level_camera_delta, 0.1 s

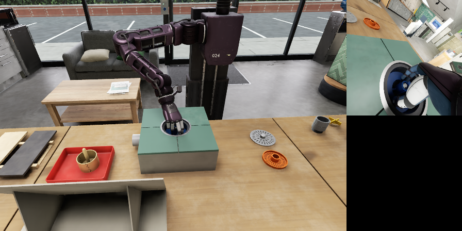R 5 489 598, 0 100 0, 45 0 -89, 44, tips 14 11 105, 20 68 105, 6 69 106, -8 34 55, -18 33 50. Base. Camera 567, -1 57 82, 100 1 0

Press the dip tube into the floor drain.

R501496499500500500502t499500500i500499500m500504500r500500500l500500499 B500500500
